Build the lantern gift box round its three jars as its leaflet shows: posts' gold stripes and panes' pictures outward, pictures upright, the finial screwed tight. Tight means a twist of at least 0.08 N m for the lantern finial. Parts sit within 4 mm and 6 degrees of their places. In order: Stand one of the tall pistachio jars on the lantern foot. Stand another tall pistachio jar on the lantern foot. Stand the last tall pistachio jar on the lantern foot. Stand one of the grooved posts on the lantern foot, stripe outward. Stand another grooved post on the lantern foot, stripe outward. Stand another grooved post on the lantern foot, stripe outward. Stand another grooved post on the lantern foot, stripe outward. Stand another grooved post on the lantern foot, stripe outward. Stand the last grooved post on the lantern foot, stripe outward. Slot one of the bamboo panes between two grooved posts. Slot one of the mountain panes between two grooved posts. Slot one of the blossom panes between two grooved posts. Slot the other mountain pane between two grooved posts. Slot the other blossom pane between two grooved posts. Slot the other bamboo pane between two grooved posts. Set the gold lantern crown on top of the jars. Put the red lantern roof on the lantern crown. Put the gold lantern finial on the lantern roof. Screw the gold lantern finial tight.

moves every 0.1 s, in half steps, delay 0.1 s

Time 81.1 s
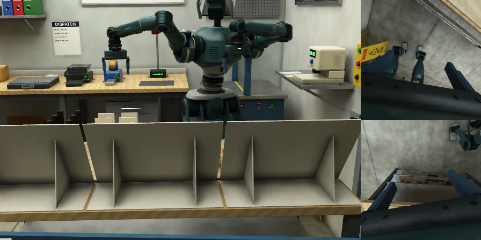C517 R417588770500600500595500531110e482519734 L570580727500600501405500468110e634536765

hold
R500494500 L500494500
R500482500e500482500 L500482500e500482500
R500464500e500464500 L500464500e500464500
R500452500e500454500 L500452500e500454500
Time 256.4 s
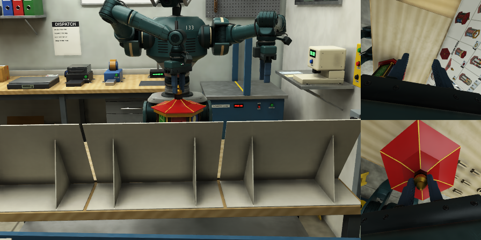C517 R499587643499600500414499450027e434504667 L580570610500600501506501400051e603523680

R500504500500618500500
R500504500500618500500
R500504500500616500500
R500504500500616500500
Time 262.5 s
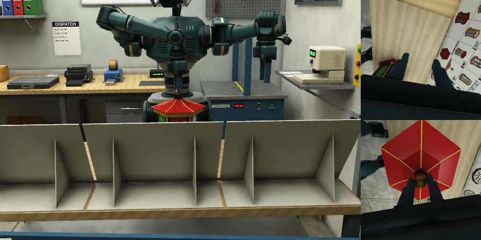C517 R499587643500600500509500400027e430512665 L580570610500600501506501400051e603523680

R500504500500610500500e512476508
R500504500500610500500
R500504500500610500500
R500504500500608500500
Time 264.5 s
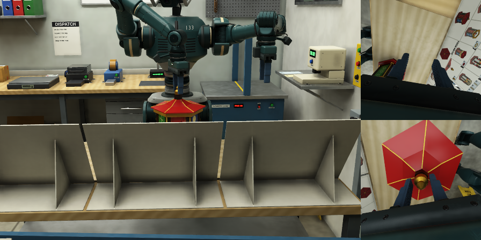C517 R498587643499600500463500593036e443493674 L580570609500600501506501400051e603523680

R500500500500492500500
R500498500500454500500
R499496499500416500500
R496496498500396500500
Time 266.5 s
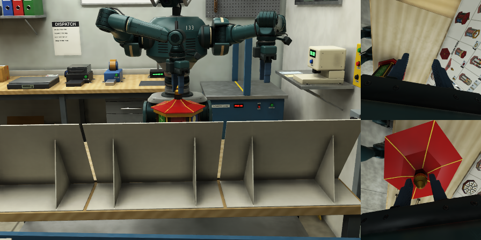C517 R498587643499600500560501420036e428515664 L580570609500600501506501400051e603523680

R500500500501390501500
R500500500500390500500
R500502500500390500500
R500500500500390500500e497514497
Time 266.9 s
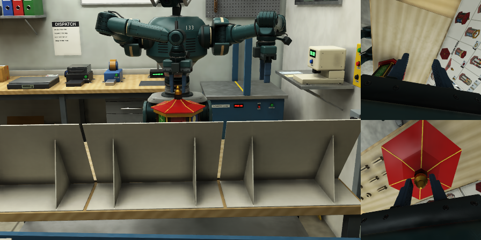C517 R498587643499600500599501489036e428519663 L580570609500600501506501400051e603523680

R500500500500398500500
R500500500500436500500
hold
hold
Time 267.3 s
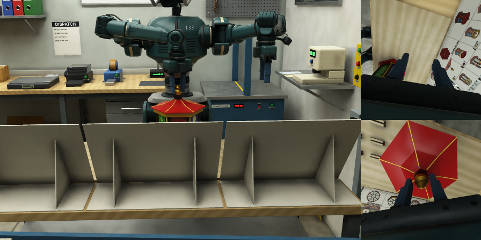C517 R498587643499600500584500554036e427522662 L580570609500600501506501400051e603523680

R500500500500500500500
hold
hold
R500500500500500500486
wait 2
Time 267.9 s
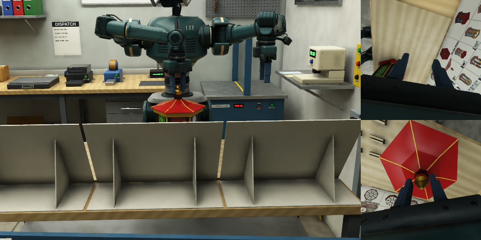C517 R498587643499600500583500556028e427522662 L580570609500600501506501400051e603523680

hold
R500500500500508500500
R501500501500546500494
R501502501500586500500e506484503
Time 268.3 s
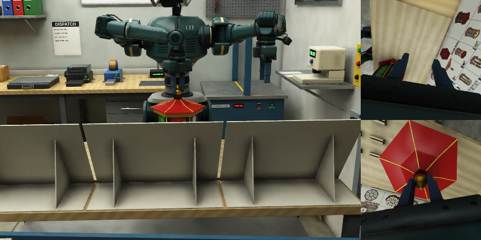C517 R498587643499600500586500550027e427521662 L580570609500600501506501400051e603523680

R501502501500606500500
R500504500500610500500
R500504500500610500500
R500504500500610500500e506484503
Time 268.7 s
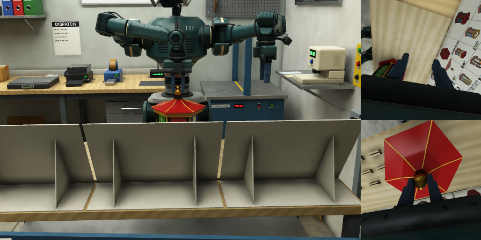C517 R498587643499600500599501485027e428519663 L580570610500600501506501400051e603523680

R500504500500610500500
R500504500500610500500
R500504500500608500500e507482505
R500504500500610500500
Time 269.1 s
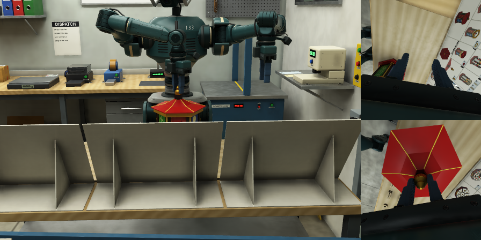C517 R498587643499600500548501412027e429514664 L580570609500600501506501400051e603523680

R500504500500610500500
R500504500500610500500e508480506
R500504500500610500500
R500504500500608500500
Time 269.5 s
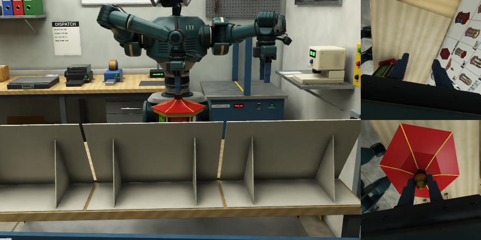C517 R498587643499600500468500405027e431510665 L580570610500600501506501400051e603523680

R500504500500610500500e511476509
R500504500500610500500
R500504500500610500500
R500504500500608500500
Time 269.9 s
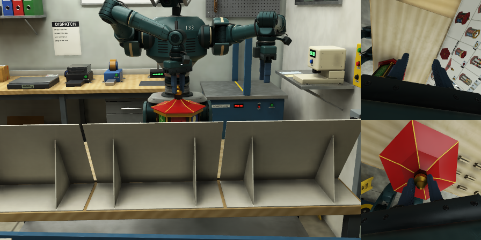C517 R498587643499600500409500459027e433505667 L580570610500600501506501400051e603523680

R500504500500610500500e519472512
R500504500500610500500
R500504500500610500500
R500504500500608500500
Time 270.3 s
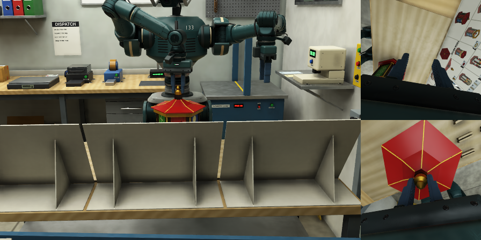C517 R498587643499600500404499529027e436500669 L580570610500600501506501400051e603523680

R500504500500610500500
R500504500500604500500
R500504500500564500500
R500504500500524500500
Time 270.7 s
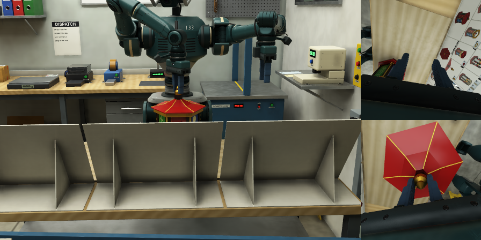C517 R498587643499600500453499589027e441495672 L580570610500600501506501400051e603523680

hold
hold
R500504500500498500515
R500504500500498500509
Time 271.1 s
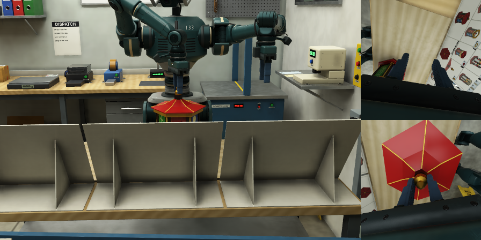C517 R498587643499600500463499593027e441494673 L580570610500600501506501400051e603523680

hold
hold
R500500500500492500500
R499498501500456500500
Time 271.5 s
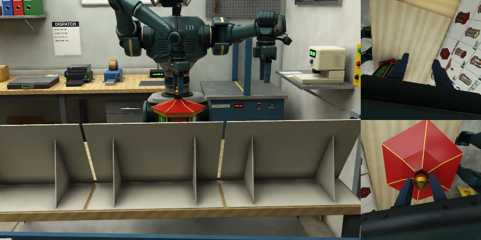C517 R498587643499600500462499593036e441495673 L580570609500600501506501400051e603523680

R497496500500416500500
R497498500500394500500
R499500499500390500500e479524486
R500500500500390500500
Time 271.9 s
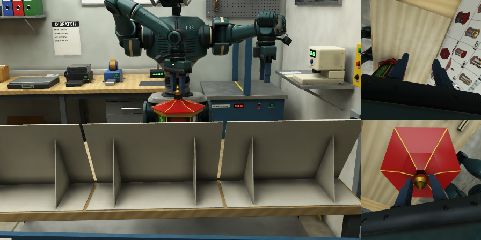C517 R498587643499600500415499553036e436499670 L580570609500600501506501400051e603523680

R500498500500392500500
R500500500500390500500
R500500500500390500500
R501500499500392500500
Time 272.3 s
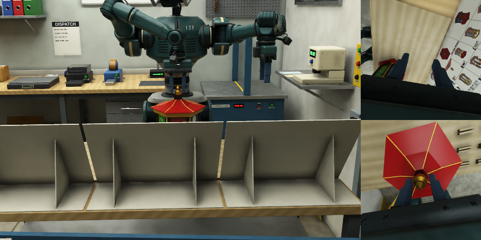C517 R498587643499600500403499474036e433505667 L580570609500600501506501400051e603523680

R501500499500390500500e490522492
R500500500500390500500
R500500500500390500500
R501502501501392499500
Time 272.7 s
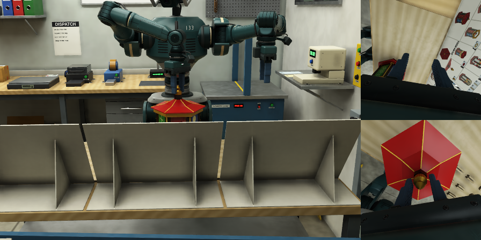C517 R498587643499600500444500417036e431509666 L580570609500600501506501400051e603523680

R500500500500390500500e495518494
R500500500500388500500
R501500501500390500500
R500502500500392500500
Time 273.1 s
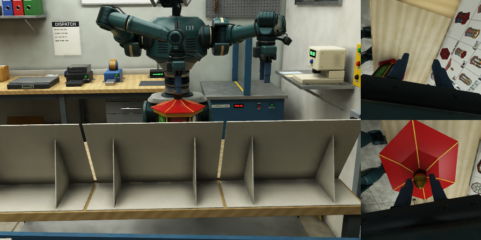C517 R498587643499600501533501406036e429515664 L580570609500600501506501400051e603523680

R500500500500392500500e496514496
R500500500500390500500
R500500500500390500500
R499502501500390500500
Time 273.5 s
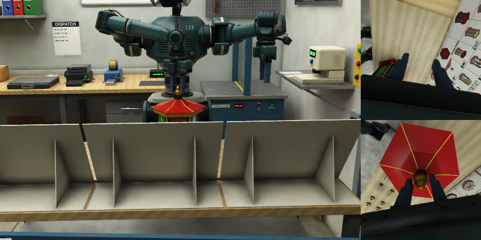C517 R498587643499600500586501450036e428517663 L580570609500600501506501400051e603523680

R500500500500390500500e499508499
R500500500500388500500
R500500500500396500500
R500500500500436500500
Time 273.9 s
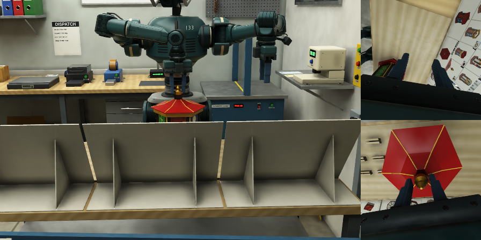C517 R498587643499600500592500539036e427521662 L580570609500600501506501400051e603523680

R500500500500478500500
hold
hold
R500500500500500500495
hold
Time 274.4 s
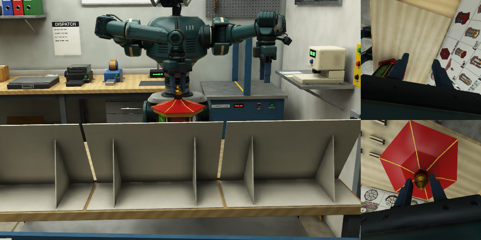C517 R498587643499600500583500555036e427522662 L580570609500600501506501400051e603523680

R500500500500500500495
R500500500500500500495
hold
R500500500500500500495
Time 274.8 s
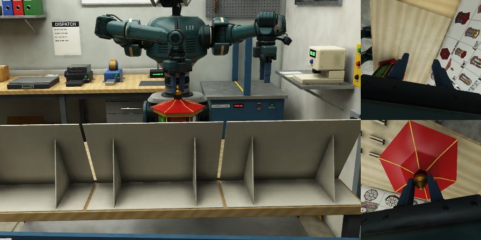C517 R498587643499600500583500555028e427522662 L580570609500600501506501400051e603523680

hold
R500500500500500500495
R500500500500524500500
R500502500501568501500
R503504500501598501500
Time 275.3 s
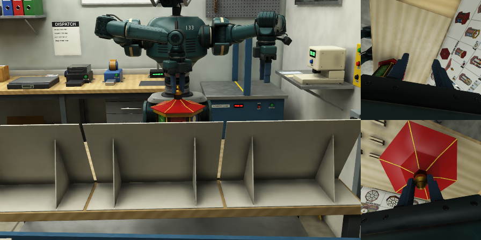C517 R498587643499600500590500544027e427521662 L580570609500600501506501400051e603523680

R503504500500610500500e510484502
R500504500500610500500
R500504500500610500500
R500504500500610500500
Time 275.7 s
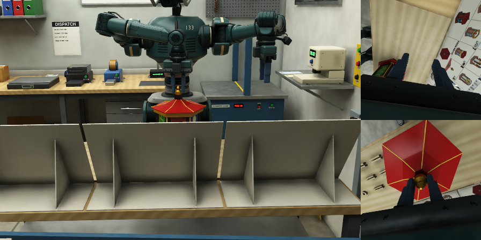C517 R499587643500600501594501465027e428518663 L580570610500600501506501400051e603523680

R500504500500610500500e507482505
R500504500500608500500
R500504500501608501500
R500504500500610500500
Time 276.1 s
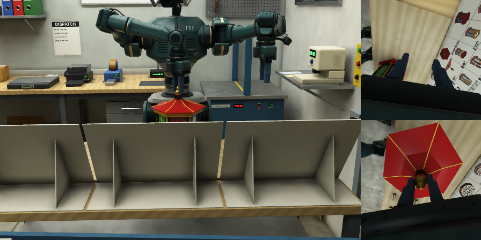C517 R499587643500600500548500412027e429515664 L580570610500600501506501400051e603523680

R499504499500610500500e508478506
R499504501500610500500
R499504501500610500500
R500504500500610500500
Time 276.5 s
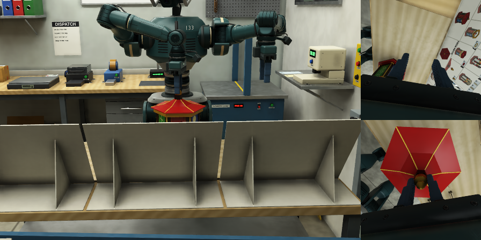C517 R499587643500600500459500409027e431510665 L580570610500600501506501400051e603523680

R500504500501608501500
R500504500501610501500e517474509
R500504500500610500500
R500504500500608500500
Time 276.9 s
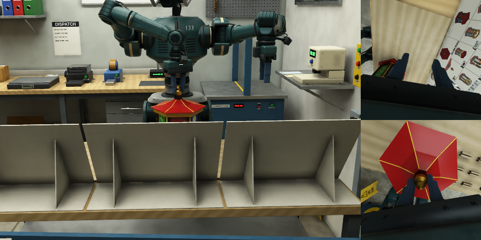C517 R499587643499600500405500468027e433505667 L580570609500600501506501400051e603523680

R499504501500610500500
R499504501500610500500
R500504500500610500500e523472514
R500504500500608500500
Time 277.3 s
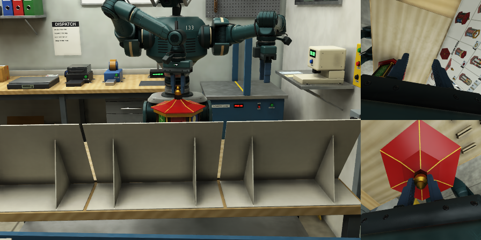C517 R498587643500600500412500548027e437499670 L580570609500600501506501400051e603523680

R500504500500608500500
R500504500501586501500
R500504500500544500505
hold
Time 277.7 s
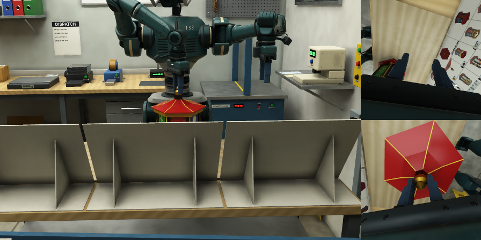C517 R498587643499600500458499591027e441495672 L580570610500600501506501400051e603523680

hold
hold
hold
hold
R500502500500510500500
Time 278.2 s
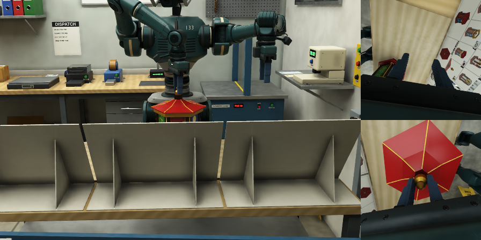C517 R498587643499600500463500593027e441495672 L580570610500600501506501400051e603523680

R497502500500520500500
R497502500500524500500
R499504501500522500500
R499504501500514500500
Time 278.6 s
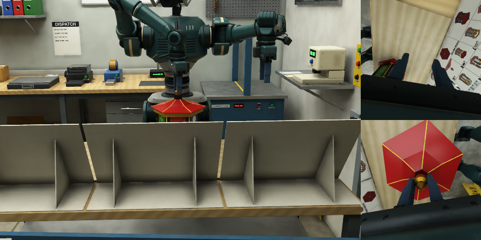C517 R498587643499600500476500597027e442494673 L580570609500600501506501400051e603523680

hold
hold
R500504500501500501523
hold
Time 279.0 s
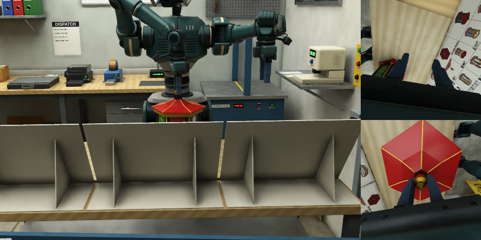C517 R498587643499600500480500598027e442493673 L580570609500600501506501400051e603523680

R500502500
hold
hold
hold
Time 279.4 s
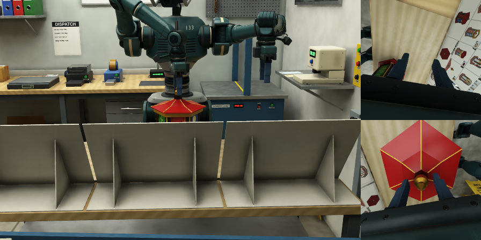C517 R498588643499600501480499598050e442494673 L580570609500600501506501400051e603523680

R500486500
R500460500
R493448498499500499500
R480454496
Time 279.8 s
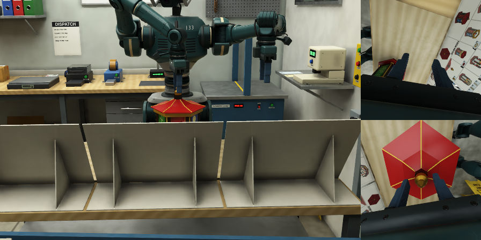C517 R498584643499600500480499598050e441492674 L580570609500600501506501400051e603523680

R455466495500498500500
R421472490500496500500
R396476489500496500500e406496518
R384482489501496501500e387518516
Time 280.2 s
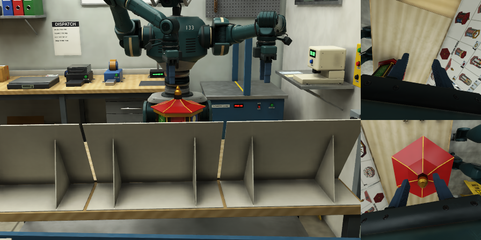C517 R488575642499600500478500598050e431488678 L580570609500600501506501400051e603523680

R380486487501496501500e380536517
R379490486500496500500e380548522
R380490487500496500500e388554528
R380492490501496501500e406546536
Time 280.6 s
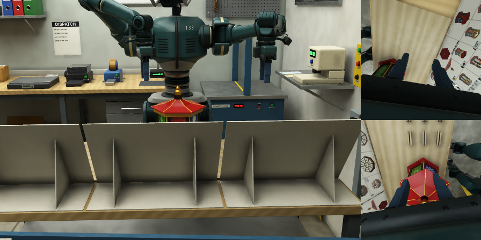C517 R459572639500600500475500597050e400498684 L580570609500600501506501400051e603523680

R396492489501496501500e429538535
R420492492e446536527
R451496493e468524515
R478498496
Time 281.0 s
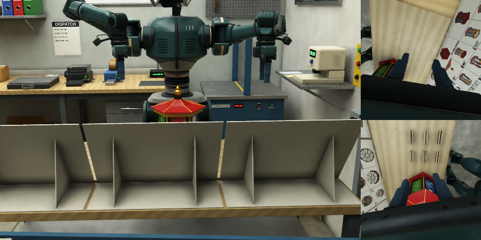C517 R441570638500600501473499596050e389504690 L580570609500600501506501400051e603523680

hold
hold
hold
hold
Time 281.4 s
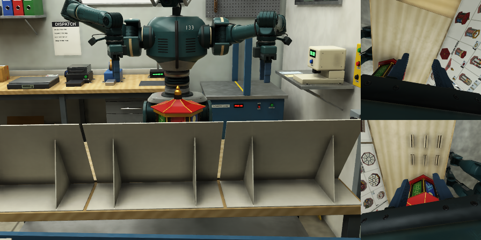C517 R438570637499600501473499596050e387505691 L580570609500600501506501400051e603523680

hold
hold
hold
hold
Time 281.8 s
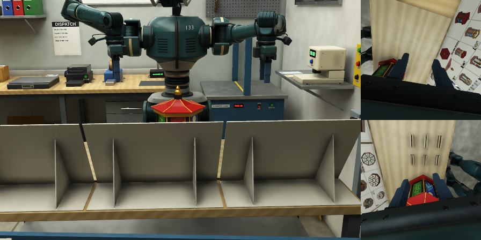C517 R438570637499600501473499596050e387505691 L580570609500600501506501400051e603523680

hold
hold
hold
hold
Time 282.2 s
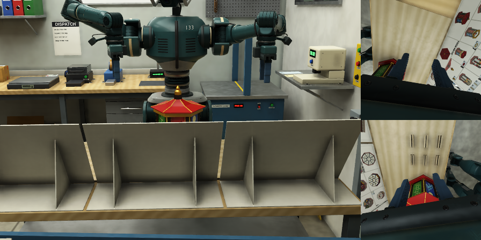C517 R438570637499600501473499596050e387505691 L580570609500600501506501400051e603523680

done
